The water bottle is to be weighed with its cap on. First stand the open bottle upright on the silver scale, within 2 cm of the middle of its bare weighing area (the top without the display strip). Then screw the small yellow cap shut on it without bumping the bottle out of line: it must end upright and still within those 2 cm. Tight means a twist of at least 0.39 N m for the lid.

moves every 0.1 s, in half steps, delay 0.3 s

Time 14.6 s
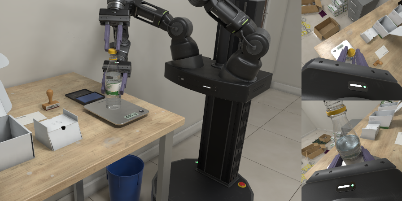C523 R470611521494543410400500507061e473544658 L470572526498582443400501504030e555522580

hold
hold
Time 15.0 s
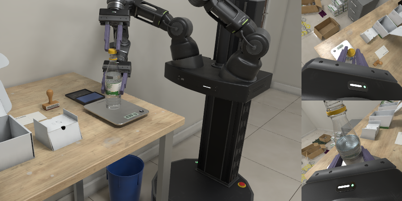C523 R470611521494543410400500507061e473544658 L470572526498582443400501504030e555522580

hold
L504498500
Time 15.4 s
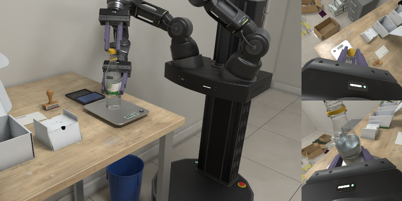C523 R470611521494543410400500507061e473544658 L470572526498582443400501504030e555522580

hold
L504504500
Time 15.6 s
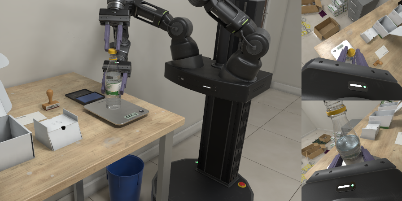C523 R470611521494543410400500507061e473544658 L470572526498582443400501504030e555522580

L507508500
L505508499
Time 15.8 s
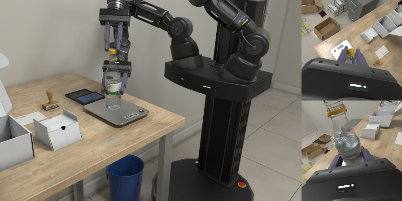C523 R471611521494543410400500507061e473544658 L470572526498582443400501504030e555522580

L504508500
L504508500
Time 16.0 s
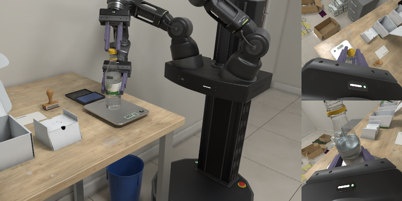C523 R470611521494543410400500507061e473544658 L471573526498582443400501504030e555522580

L504508500
L503508499
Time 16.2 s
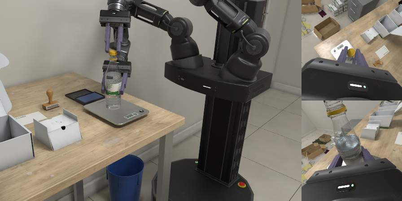C523 R471611521494543410400500507061e473544658 L471574526498582443400500504030e556522581

L504508500
L504498500
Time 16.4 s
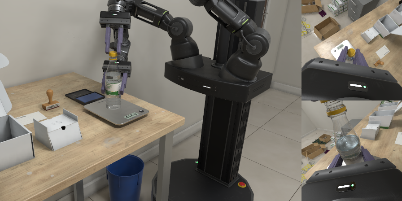C523 R470611521494543410400500507061e473544658 L471575526498582443400501504030e556522581

hold
hold
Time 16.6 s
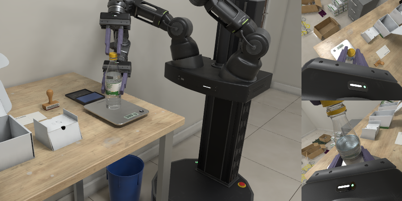C523 R471611521494543410400500507061e473544658 L471576526498582443400500504030e556522581

hold
hold
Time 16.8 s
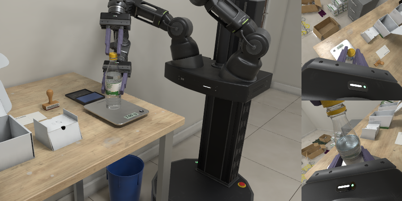C523 R471611521494542410400500507061e473545658 L471576526498582443400500504030e556522581

hold
L503500499500512500500
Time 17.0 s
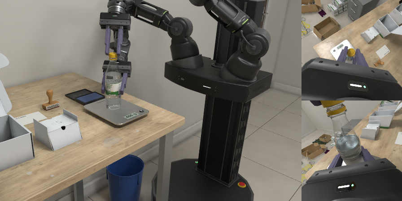C523 R471611521494543410400500507061e473544658 L471576526498582443400500504030e556522581

L503500499500528500500
L500502500500544500500
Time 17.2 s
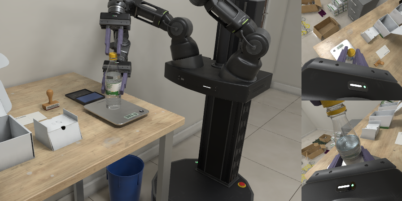C523 R471611521494542410400500507061e473544658 L471576526498582443400500504030e556522581

L500502500500558500500
L499502502500564500500
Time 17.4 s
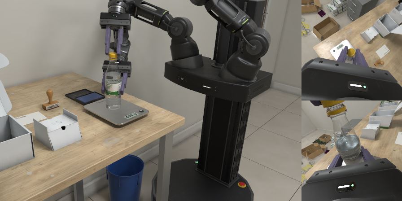C523 R471611521494543410400500507061e473544658 L471576526496582443400500508030e557520582

L499502502501566498500
L499502502501566498500
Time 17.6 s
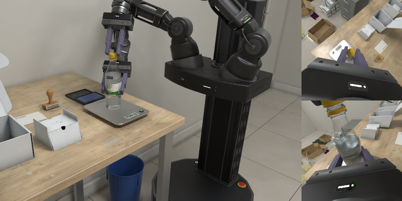C523 R471611521494542410400500507061e473545658 L470576526486582444403500524030e562515582

L501502503503566499500
L500502504503568499500
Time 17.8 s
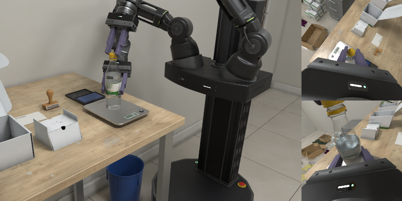C523 R471611521494542410400500507061e473545658 L470576526473582449412500547030e570508581

L500502504501568498500
L501504505501566498500
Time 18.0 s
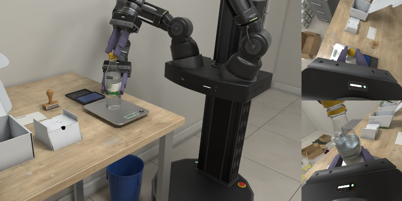C523 R470611521494542410400500507061e473544658 L470576526461582458426500568030e577502575

L501502505503566499500
L503502506503568499500
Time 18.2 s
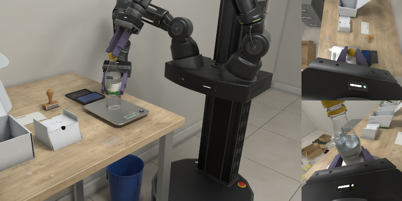C523 R470611521494543410400500507061e473544658 L469576527454582466441500580030e582499566

L503502506500568500500
L503502506500568500500
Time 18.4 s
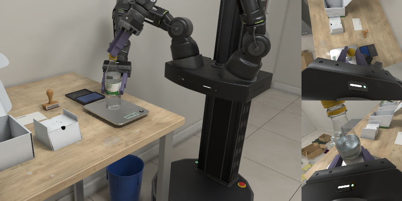C523 R470611521494543410400500507061e473544658 L469576527446582482469500595030e586498557

L503502506503568499500
L505502507503568499500
